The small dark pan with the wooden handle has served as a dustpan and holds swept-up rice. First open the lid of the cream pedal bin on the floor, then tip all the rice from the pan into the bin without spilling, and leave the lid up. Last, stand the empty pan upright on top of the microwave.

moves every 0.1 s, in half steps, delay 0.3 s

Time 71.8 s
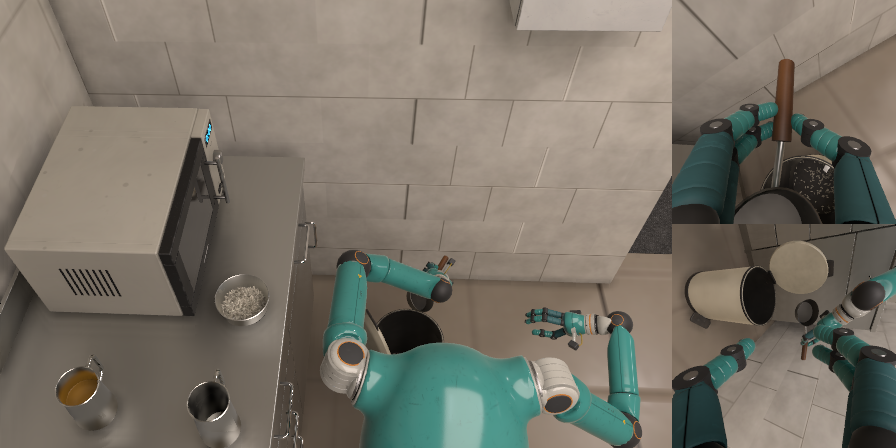C552 R640924483413543524459410511059t500461646i512538647m488538647e676908396 L576939541512568572582534454011t500514644i512486647m488487647e505860494

hold
Lm500520490
hold
L500496500
L501490502498498499500
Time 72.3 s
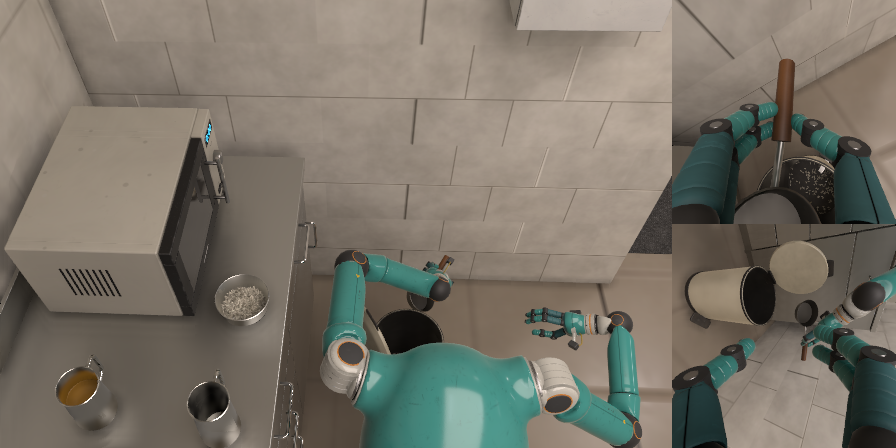C552 R640924483413543524459410511059t500461646i512538647m488538647e676908396 L576939541513569572582532453011t500514644i512486647m488487647e504860494

L503484503495498494500
L505476506496498493500
L507468506495498490500
L508462509493496488500
L509452511492496483500
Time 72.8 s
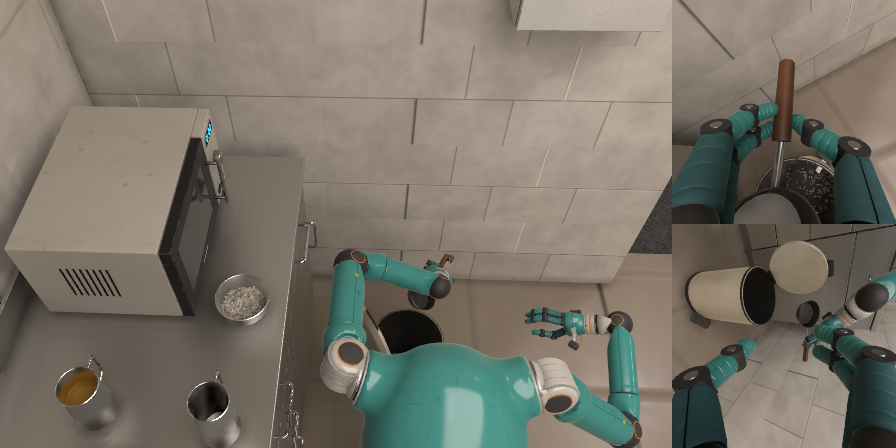C552 R640924483413543524459410511059t500461646i512538647m488538647e676908396 L577936542515569571584529454011t500514644i512486647m488487647e503859494

L511444512491494481500
L513440512490494478500
L515438513490494478500
L513438514490494478500t500474486m500521489
